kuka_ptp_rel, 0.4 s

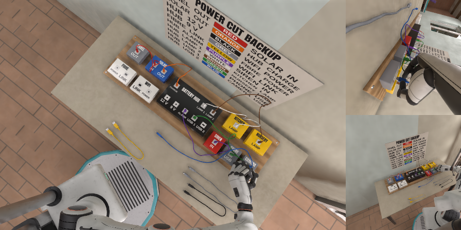R joints 35 65 63 -75 -93 6, 817 -205 78, 90 22 -38, -24 97 0, 1, tips 25 50 154, 26 82 157, 9 64 89, -14 61 79, -31 59 72. Torso joints 487. Base. Camera 529 49 1277, 7 13 -99, 86 -51 0

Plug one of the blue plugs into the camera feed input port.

PTP_REL {A1 0.01, A2 2.95, A3 -6.58, A4 -2.27, A5 -4.60, A6 6.40}
GRIP(0.6)
